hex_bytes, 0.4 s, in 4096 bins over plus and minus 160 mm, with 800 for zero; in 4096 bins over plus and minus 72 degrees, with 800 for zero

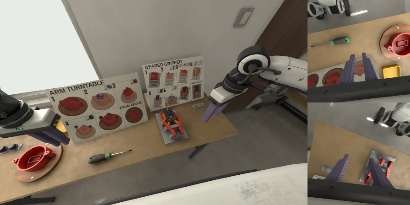R 261 390 264, 0 100 0, -89 0 -46, 60. L -357 398 149, 0 100 0, -98 0 -21, 21. Base. Head -10 49. Camera 568, 0 75 66, 100 0 0

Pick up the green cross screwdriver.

80080080080080080088786A70D8F18BE7D29E487E800800800800800
